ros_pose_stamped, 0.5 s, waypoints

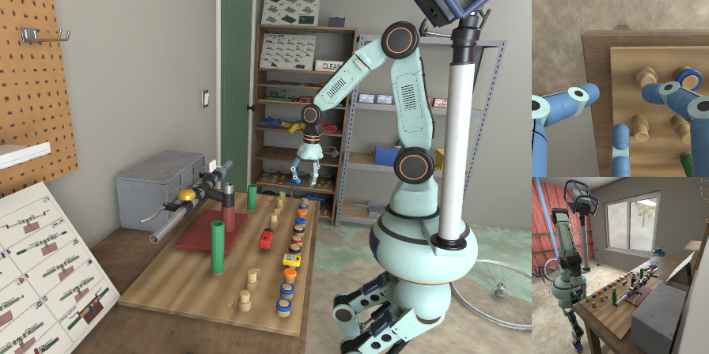R 314 -86 977, 1 0 -100, 50 86 0, 46, tips 0 -31 147, 27 16 147, -26 16 147. Base. Camera 263 1121 1410, 16 -93 -34, -98 -19 5
pose: {position: {x: 0.3138, y: -0.0857, z: 0.9770}, orientation: {x: 0.261, y: 0.965, z: 0.001, w: 0.004}}
gripper: {position: 0.0460}
thumb: {thumb_x: 0.0000, thumb_y: -0.0310, thumb_z: 0.1468}
index: {index_x: 0.0269, index_y: 0.0159, index_z: 0.1469}
middle: {middle_x: -0.0264, middle_y: 0.0157, middle_z: 0.1471}
base: {forward: 0.0000, left: 0.0000, turn_left: 0.000}

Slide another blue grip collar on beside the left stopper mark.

pose: {position: {x: 0.3138, y: -0.0858, z: 0.9771}, orientation: {x: 0.261, y: 0.965, z: 0.001, w: 0.004}}
base: {forward: 0.0000, left: 0.0725, turn_left: -0.001}
